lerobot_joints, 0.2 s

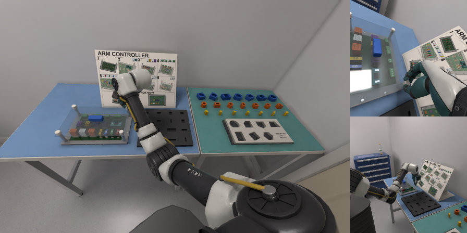R joints 51 -2 84 8 -90 -15, 662 -183 86, 1 0 -100, 95 31 0, 9, tips 14 35 124, 23 56 125, 5 60 124, -10 43 56, -22 42 51. Torso joints 221. Base. Head -36 40. Camera 135 -52 574, 51 -45 -73, -58 -81 9
{"j1.pos": 50.8, "j2.pos": -2.2, "j3.pos": 83.6, "j4.pos": 8.4, "j5.pos": -89.7, "j6.pos": -14.6, "grip.pos": 9, "thumb_x.pos": 14.3, "thumb_y.pos": 34.6, "thumb_z.pos": 123.7, "index_x.pos": 23.3, "index_y.pos": 56.5, "index_z.pos": 124.8, "middle_x.pos": 5.3, "middle_y.pos": 59.7, "middle_z.pos": 124.4, "ring_x.pos": -10.2, "ring_y.pos": 42.8, "ring_z.pos": 56.1, "little_x.pos": -21.8, "little_y.pos": 41.8, "little_z.pos": 51.2, "t1.pos": 220.7, "forward.pos": 0.0, "left.pos": 0.0, "turn_left.pos": 0.0, "pan.pos": -35.9, "tilt.pos": 39.9}

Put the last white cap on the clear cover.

{"j1.pos": 50.2, "j2.pos": -2.2, "j3.pos": 83.1, "j4.pos": 8.4, "j5.pos": -88.6, "j6.pos": -14.8, "grip.pos": 0, "thumb_x.pos": 16.6, "thumb_y.pos": 61.2, "thumb_z.pos": 112.7, "index_x.pos": 20.7, "index_y.pos": 43.6, "index_z.pos": 119.2, "middle_x.pos": 5.3, "middle_y.pos": 45.8, "middle_z.pos": 117.3, "ring_x.pos": -10.6, "ring_y.pos": 42.4, "ring_z.pos": 55.7, "little_x.pos": -21.4, "little_y.pos": 41.7, "little_z.pos": 51.1, "t1.pos": 220.6, "forward.pos": 0.0, "left.pos": 0.0, "turn_left.pos": 0.0, "pan.pos": -35.9, "tilt.pos": 39.9}
